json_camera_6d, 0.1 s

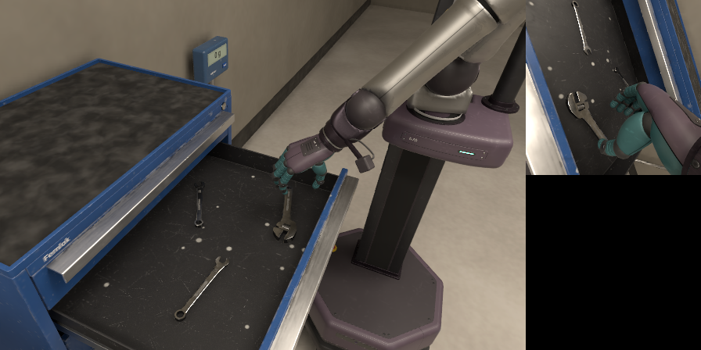R 84 25 861, -1 60 80, -99 12 -11, 58, tips 15 10 124, 21 83 125, 4 83 125, -12 84 121, -28 85 109. Camera 659, 5 -79 -61
{"arm": {"position": [0.084, 0.025, 0.861], "rotation": [0.164, 0.788, -0.593, -0.986, 0.124, -0.107], "gripper": 0.058, "thumb": [0.015, 0.010, 0.124], "index": [0.021, 0.083, 0.125], "middle": [0.004, 0.083, 0.125], "ring": [-0.012, 0.084, 0.121], "little": [-0.028, 0.085, 0.109]}}

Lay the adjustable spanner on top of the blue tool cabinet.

{"arm": {"position": [0.071, 0.023, 0.880], "rotation": [0.018, 0.701, -0.713, -1.000, -0.002, -0.028], "gripper": 0.058, "thumb": [0.015, 0.010, 0.125], "index": [0.021, 0.084, 0.125], "middle": [0.004, 0.083, 0.125], "ring": [-0.012, 0.084, 0.122], "little": [-0.028, 0.086, 0.109]}}
